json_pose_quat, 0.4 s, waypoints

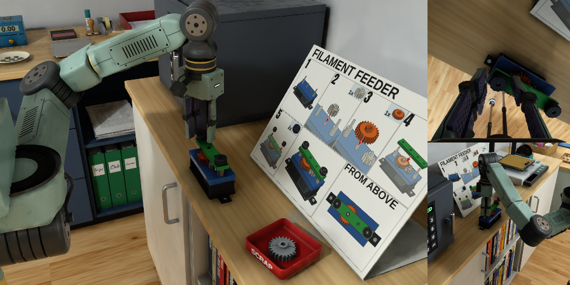R 577 226 960, 0 0 -100, 55 -84 0, 38. Base. Camera 340 -564 1405, 27 82 -50, 95 -32 0
{"arm": {"position": [0.577, 0.226, 0.960], "rotation": [0.001, -0.958, -0.285, -0.003], "gripper": 0.038}, "base": [0.000, 0.000, 0.000]}

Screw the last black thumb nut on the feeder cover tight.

{"arm": {"rotation": [0.002, -0.856, -0.516, -0.007]}}
